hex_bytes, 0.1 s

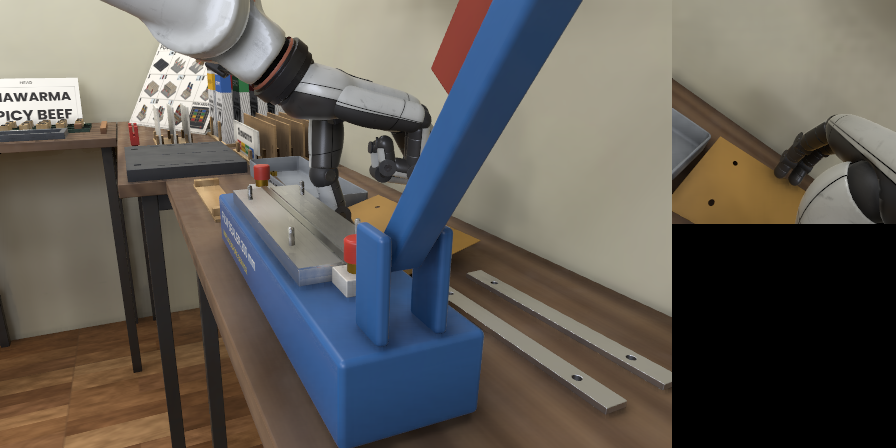R 58 170 564, 24 97 9, 90 -25 36, 74, tips 21 18 177, 34 111 178, 9 116 178, -14 59 80, -31 59 73. Base. Camera 205, 0 31 95, 100 0 0

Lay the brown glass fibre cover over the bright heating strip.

8008008008008008009048008008008008008008008008007F58127F5800800800800800800
